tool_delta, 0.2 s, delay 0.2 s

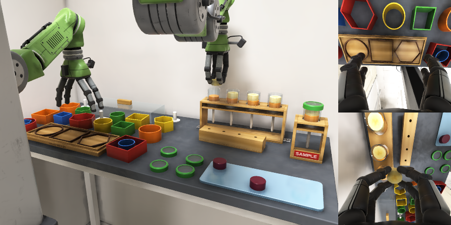R 158 187 918, -1 100 -2, -44 -2 -90, 11, tips 19 -14 146, 18 13 145, -18 14 146, -18 -13 145. L -302 249 867, 0 100 0, 90 0 -44, 126, tips 18 74 147, 18 -74 147, -18 -74 147, -18 74 147. Base. Camera 387, -1 31 95, 100 2 0

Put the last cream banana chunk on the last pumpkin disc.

R478459511502499500489t500504499i500498499m500495498r501501500 L500500500 B500500500
